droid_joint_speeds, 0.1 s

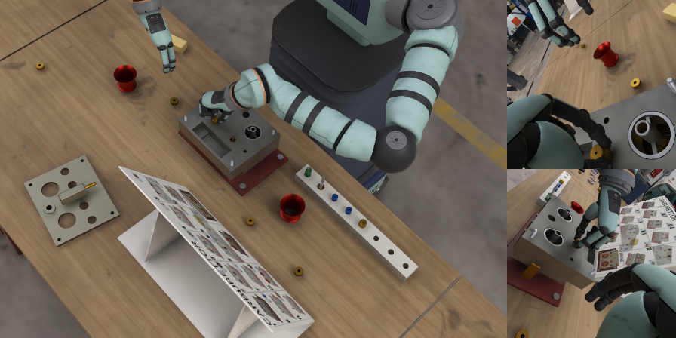R joints 58 67 -38 112 117 -79 5, 476 -172 966, -1 0 -100, 36 93 0, 54, tips 13 6 105, 18 73 105, 3 72 105. L joints 77 46 -66 109 84 -66 41, 477 3 914, 0 0 -100, -52 85 0, 0, tips 12 -28 103, 23 -44 103, 6 -37 59. Torso joints 219. Base. Camera 1048 630 2143, -38 -33 -86, -73 68 6

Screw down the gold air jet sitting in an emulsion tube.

[0.01, -0.02, -0.01, -0.03, 0.00, -0.01, 0.00, 0.33, 0.000, 0.000, 0.000, 0.000, 0.000, 0.000, 0.000, 0.000, 0.000, -0.01, 0.00, 0.00, -0.02, 0.01, 0.01, -0.03, 1.00, 0.005, -0.011, 0.003, 0.007, -0.010, 0.012, 0.000, 0.000, -0.014, 0.000, 0.000, 0.000, 0.00]
